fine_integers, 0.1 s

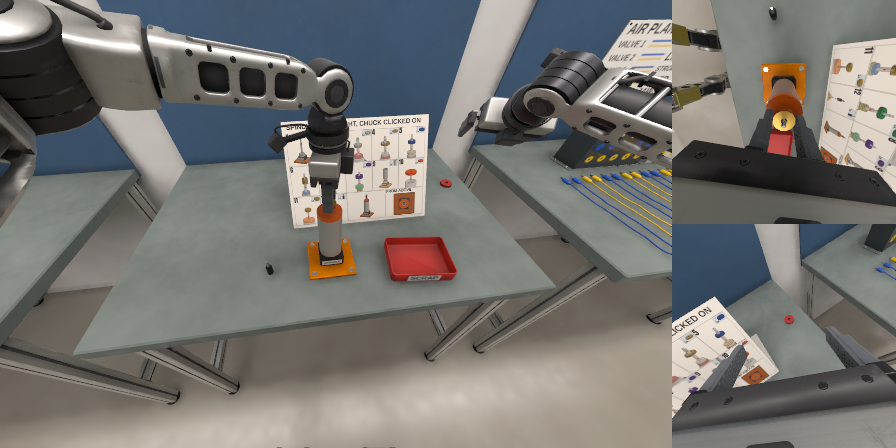R 616 -349 286, 73 -22 -64, -30 -96 0, 110. L 479 13 207, 0 0 -100, 99 -12 0, 29. Base. Head 0 46. Camera 121 0 508, 70 0 -72, 0 -100 0
61570,-34928,28599,27091,-4128,12648,11000,47885,1339,20667,-23441,-20877,18,2885,0,0,0,-7,8021

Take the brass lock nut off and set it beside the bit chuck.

61563,-34928,28614,27089,-4129,12653,11000,47885,1338,22567,-23801,-20464,18,1691,-7,0,1,-24,8011
